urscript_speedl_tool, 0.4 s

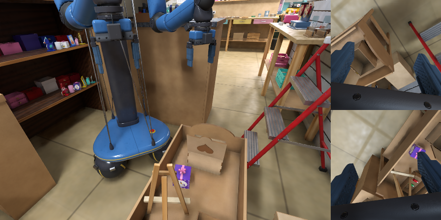R -142 135 484, 0 100 0, 93 0 36, 94. L 146 189 709, 2 100 -1, 92 -1 39, 94. Camera 1046, -2 52 86, 100 3 0

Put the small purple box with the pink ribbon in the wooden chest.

speedl(in_tool([-0.043, -0.130, 0.001, 0.00, 0.00, 0.30]), a=5) # right
rq_move(0) # right
speedl(in_tool([-0.139, -0.130, -0.026, -0.13, -0.29, -0.43]), a=5) # left
rq_move(16) # left
